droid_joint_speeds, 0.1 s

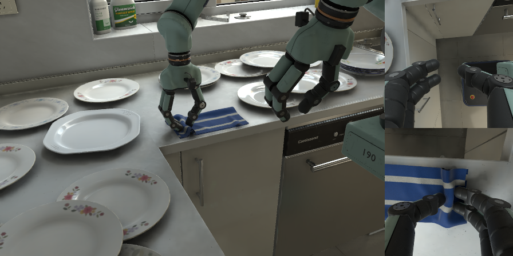R joints 26 30 -24 103 -16 41 -50, 433 -603 23, -1 0 -100, 100 -2 -1, 13, tips 0 -17 177, 15 19 178, -15 19 178. L joints -42 39 22 112 -42 40 74, 330 -248 196, 7 -31 -95, -100 1 -7, 31, tips 0 27 177, 15 -26 178, -15 -26 178. Torso joints 514. Camera 728 256 475, -31 -83 -46, -93 37 -4

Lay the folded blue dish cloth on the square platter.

[0.01, -0.01, 0.00, 0.03, 0.00, -0.02, 0.00, 0.97, 0.000, 0.022, -0.002, 0.000, -0.020, -0.002, 0.000, -0.017, -0.002, 0.00, 0.00, 0.00, 0.00, 0.00, 0.00, 0.00, 0.80, 0.000, 0.000, 0.000, 0.000, 0.000, 0.000, 0.000, 0.000, 0.000, 0.000]
